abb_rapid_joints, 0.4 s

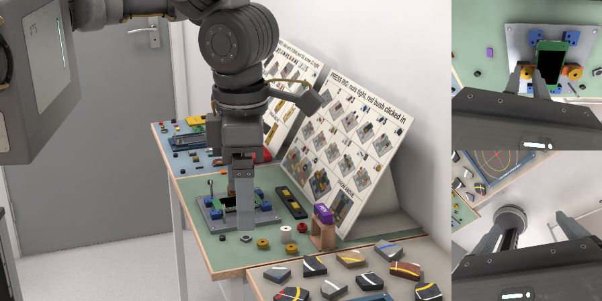R joints -38 141 31 110 -58 29 148, 487 -385 341, 0 0 -100, 0 -100 0, 110. L joints 89 33 -122 109 -59 -11 -13, 450 248 56, 0 0 -100, 6 -100 0, 24. Torso joints 823. Base. Camera 495 -1078 699, -4 92 -39, 100 2 -5
T_ROB_R: MoveAbsJ [-38.1,140.9,30.7,109.7,-57.9,28.8,148.3], vmax, fine, tool0;
T_ROB_R: g_MoveTo 110.0;
T_ROB_L: MoveAbsJ [88.6,32.6,-122.0,109.1,-58.9,-11.3,-12.8], vmax, fine, tool0;
T_ROB_L: g_MoveTo 23.9;
Set_torso [823.2];
Set_base [0.0,0.0,0.0];

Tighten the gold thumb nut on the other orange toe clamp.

T_ROB_R: MoveAbsJ [-37.9,140.9,30.8,109.7,-58.0,28.9,148.3], vmax, fine, tool0;
T_ROB_L: MoveAbsJ [89.8,32.1,-124.1,109.5,-57.5,-10.9,-65.0], vmax, fine, tool0;
T_ROB_L: g_MoveTo 0.5;
Set_torso [822.1];
